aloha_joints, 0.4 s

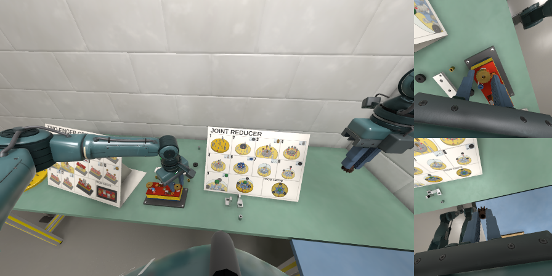R joints 105 73 -89 112 -80 103 -140, 391 -350 327, -1 -1 -100, 0 -100 1, 13. L joints 82 40 -104 104 79 -74 -64, 430 159 99, 0 0 -100, -77 64 0, 34. Torso joints 460. Base. Head 5 38. Camera 115 7 601, 78 7 -62, 9 -100 0
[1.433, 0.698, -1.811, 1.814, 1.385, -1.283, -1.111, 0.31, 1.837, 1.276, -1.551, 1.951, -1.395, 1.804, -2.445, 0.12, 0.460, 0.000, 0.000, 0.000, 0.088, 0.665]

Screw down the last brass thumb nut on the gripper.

[1.389, 0.709, -1.754, 1.817, 1.362, -1.315, -0.153, 0.31, 1.838, 1.276, -1.550, 1.951, -1.395, 1.806, -2.445, 0.00, 0.460, 0.000, 0.000, 0.000, 0.088, 0.665]
